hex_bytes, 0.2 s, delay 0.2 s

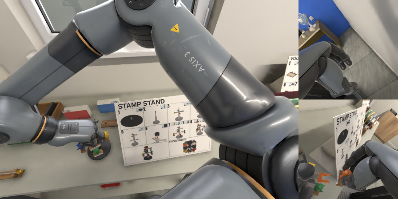R -195 393 195, -2 100 6, 95 0 30, 11, tips 16 32 123, 25 58 125, 6 60 124, -14 43 56. L -549 358 -16, 0 100 0, -8 0 100, 42, tips 16 -18 123, 26 -76 124, 6 -76 124, -13 -40 67. Base. Camera 620, 0 72 70, 100 0 0

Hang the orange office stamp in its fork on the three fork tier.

8357F48788017FF7B0FFF800800800800800800800800800800800800800800800800800800910800800800800800800800800800800800800800800800
